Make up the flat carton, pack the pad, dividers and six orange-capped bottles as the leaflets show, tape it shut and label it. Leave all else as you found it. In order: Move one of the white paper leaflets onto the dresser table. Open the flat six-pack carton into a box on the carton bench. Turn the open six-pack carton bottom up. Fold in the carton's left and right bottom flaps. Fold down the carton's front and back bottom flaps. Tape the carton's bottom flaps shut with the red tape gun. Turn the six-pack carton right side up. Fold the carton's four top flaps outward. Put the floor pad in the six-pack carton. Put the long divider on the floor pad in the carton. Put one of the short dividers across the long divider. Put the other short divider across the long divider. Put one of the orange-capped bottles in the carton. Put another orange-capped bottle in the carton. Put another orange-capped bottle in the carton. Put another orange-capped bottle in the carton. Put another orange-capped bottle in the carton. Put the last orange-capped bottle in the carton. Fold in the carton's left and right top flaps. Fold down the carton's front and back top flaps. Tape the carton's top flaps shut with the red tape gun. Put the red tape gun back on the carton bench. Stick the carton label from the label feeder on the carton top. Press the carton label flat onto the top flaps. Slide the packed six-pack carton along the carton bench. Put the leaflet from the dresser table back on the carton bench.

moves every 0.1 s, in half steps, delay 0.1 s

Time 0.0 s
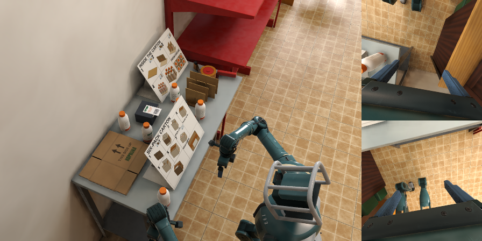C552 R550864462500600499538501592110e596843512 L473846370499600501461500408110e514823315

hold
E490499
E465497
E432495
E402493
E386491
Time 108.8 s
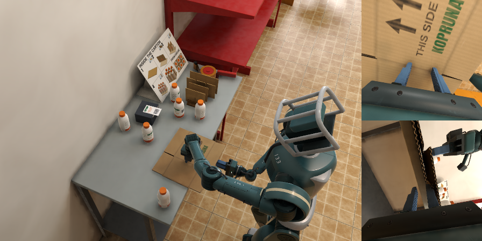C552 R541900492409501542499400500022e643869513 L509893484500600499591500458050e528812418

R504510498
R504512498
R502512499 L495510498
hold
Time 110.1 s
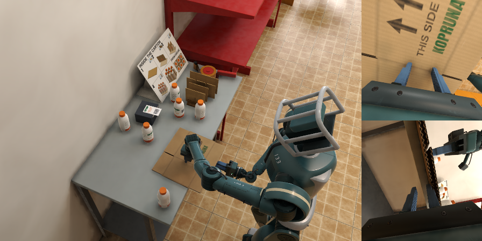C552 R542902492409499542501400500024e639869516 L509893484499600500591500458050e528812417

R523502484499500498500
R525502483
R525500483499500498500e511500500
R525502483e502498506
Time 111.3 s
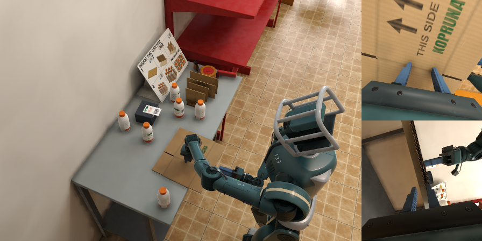C552 R548898478409501542498400500024e635869514 L509893484499600500591500458050e528812417

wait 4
R498502501
hold
R498502501
hold
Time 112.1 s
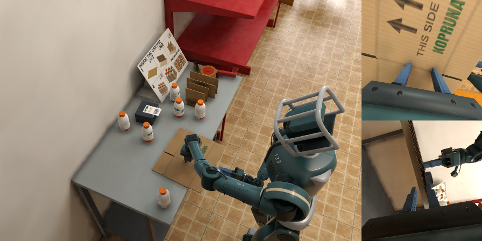C552 R548898478409501542498400500024e635869514 L509893484499600500591500458050e528812417

hold
R486500488500502500500
R474500474500504500500
R468500466498506501500e468512461
R471502467
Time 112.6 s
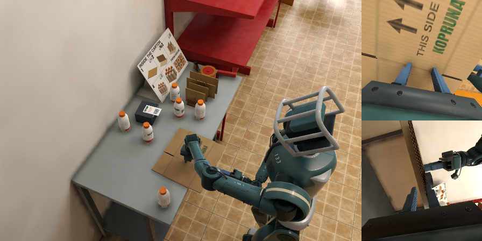C552 R544897473410501544499400500024e631871508 L509893484499600500591500458050e528812417

R469502468500504500500
R469502468500504500500
R471500467500504500500
R476500469499504498500
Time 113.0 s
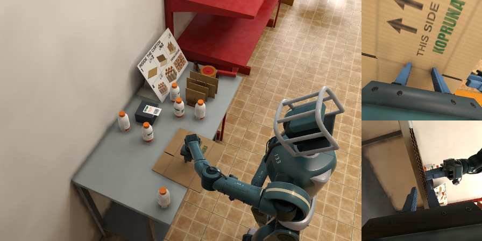C552 R538898466412501547499400500024e626872499 L509893484499600500591500458050e528812417

R485500480
hold
R498502501500500500500
hold
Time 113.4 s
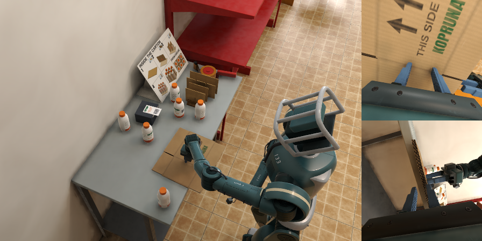C552 R536898464412501548499400500024e624873496 L509893484499600500591500458050e528812417

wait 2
R498500501
R496500502
R494500502
R494500502
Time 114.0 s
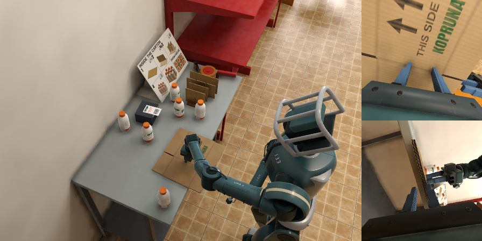C552 R536898464412501548499400500024e624873496 L509893484499600500591500458050e528812417

R497500503
R497500503
R495502504
R494502502
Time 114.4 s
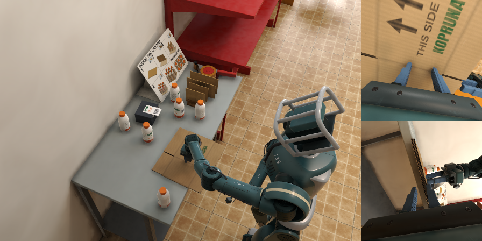C552 R535897464412501548499400500024e624873497 L509893484499600500591500458050e528812417

hold
R496500502
R494500502
hold
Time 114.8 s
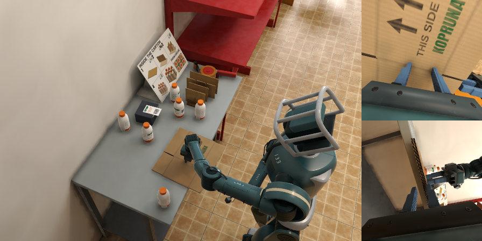C552 R534898465412501548499400500024e623872497 L509893484499600500591500458050e528812417

R496500502
hold
R496502502
R496502502
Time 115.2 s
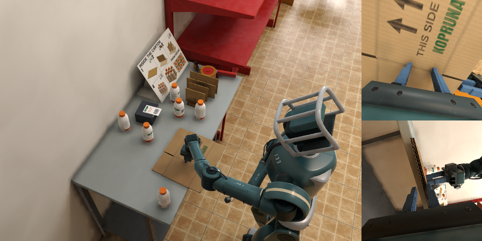C552 R534898465412501548499400500024e623872497 L509893484499600500591500458050e528812417

hold
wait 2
R498504501
R498506501
R498508501
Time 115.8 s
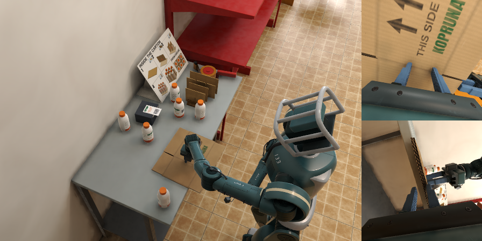C552 R534898465412501548499400500024e623872496 L509893484499600500591500458050e528812417

R498508501
R498508501
R498508501
R498510501
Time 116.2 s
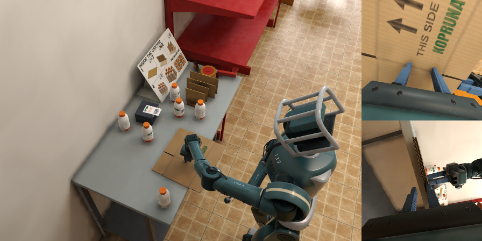C552 R533899465412501548499400500024e622872496 L509893484499600500591500458050e528812417

R498510501
R498510501
R498510501
hold
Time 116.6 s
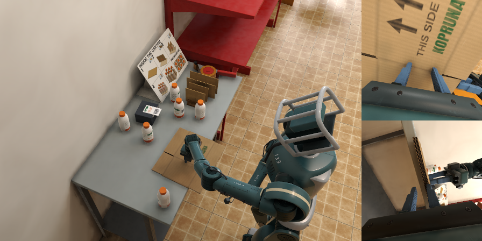C552 R533901465412500548500400500025e622872495 L509893484499600500591500458050e528812417

hold
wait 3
R500504500
R502504499
R502506499
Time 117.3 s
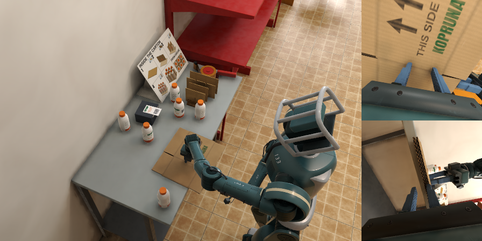C552 R533901465412500548500400500025e622872495 L509893484499600500591500458050e528812417

R500508500
R500508500
R500508500
R500508500
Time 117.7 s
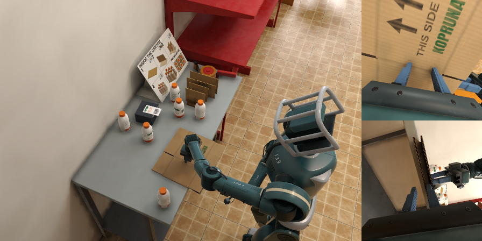C552 R533902465412501548499400500025e622873495 L509893484499600500591500458050e528812417

hold
hold
hold
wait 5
R497506503502500504500
